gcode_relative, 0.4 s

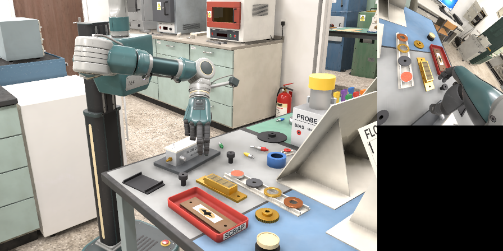R 546 -192 100, 0 0 -100, 50 -87 0, 68, tips 15 5 125, 23 88 126, 6 88 125, -10 40 66, -22 39 59. Base. Camera 1084 -1032 524, -54 77 -34, 82 57 -2

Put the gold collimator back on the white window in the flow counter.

G91 G1 X40.0 Y-22.6 Z-19.5 A0.0 B0.0 C-24.8 S68.3
